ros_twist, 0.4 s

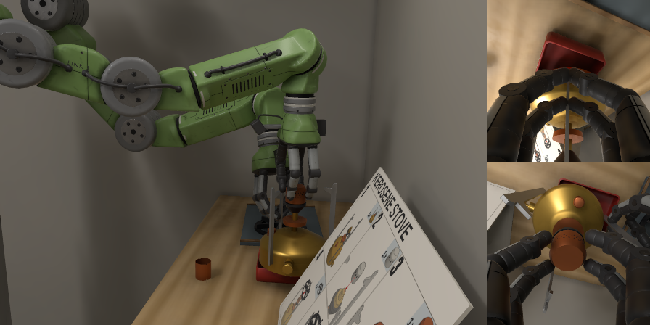R 642 13 185, 0 0 -100, -29 96 0, 33, tips 18 -24 147, 18 25 146, -18 25 146, -18 -24 147. L 608 98 101, 14 -35 -93, 93 37 0, 0, tips 19 5 145, 18 -5 145, -18 -7 146, -18 6 146. Base. Camera 622 -833 427, -9 97 -22, 99 10 2

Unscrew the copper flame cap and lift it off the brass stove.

right_twist: {linear: {x: -0.001, y: -0.004, z: 0.000}, angular: {x: 0.00, y: 0.00, z: 0.00}}
right_gripper: {position: 0.023}
right_thumb: {thumb_x: 0.000, thumb_y: 0.015, thumb_z: 0.000}
right_index: {index_x: 0.000, index_y: -0.010, index_z: 0.000}
right_middle: {middle_x: 0.000, middle_y: -0.013, middle_z: 0.000}
right_ring: {ring_x: 0.000, ring_y: 0.012, ring_z: 0.000}
left_twist: {linear: {x: 0.000, y: 0.000, z: 0.000}, angular: {x: 0.00, y: 0.00, z: 0.00}}
left_gripper: {position: 0.000}
left_thumb: {thumb_x: 0.000, thumb_y: 0.000, thumb_z: 0.000}
left_index: {index_x: 0.000, index_y: 0.000, index_z: 0.000}
left_middle: {middle_x: 0.000, middle_y: 0.000, middle_z: 0.000}
left_ring: {ring_x: 0.000, ring_y: 0.000, ring_z: 0.000}
cmd_vel: {linear: {x: 0.000, y: 0.000}, angular: {z: 0.000}}
